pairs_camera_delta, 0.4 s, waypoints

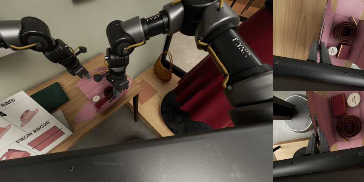R -103 19 533, -15 71 69, -69 -57 44, 8. L -284 -89 601, 15 33 93, 69 64 -34, 8. Base. Camera 601, 0 -54 -84

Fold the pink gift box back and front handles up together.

R: position x=-15 y=-22 z=+7 rotation rx=-4.0 ry=-7.6 rz=+5.1 grip=+1 | L: position x=+16 y=+16 z=-17 rotation rx=+3.9 ry=+7.5 rz=-4.7 grip=+1 | base forward=+0 left=+0 turn_left=+0.0
